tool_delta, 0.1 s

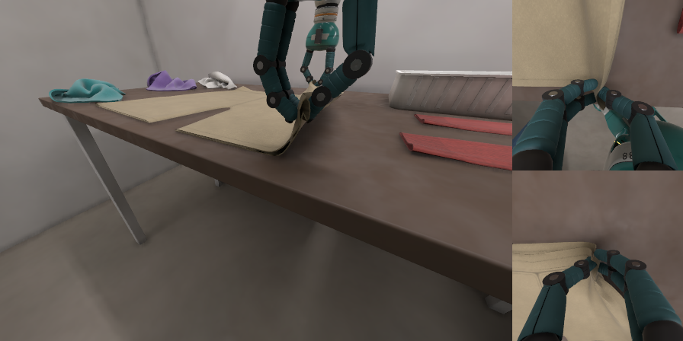R 189 52 613, 2 100 4, 84 1 -54, 0, tips 0 -9 145, 12 3 146, -12 5 147. L 49 39 190, 0 100 0, 84 0 -54, 0, tips 0 8 143, 12 -8 144, -12 -7 144. Base. Head -22 32. Camera 97, 0 53 85, 100 0 0

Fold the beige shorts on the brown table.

R500499500501501500500t500523487i500483491m500482490 L499499499t500483491i500512495m500512495 B500500500 E501500
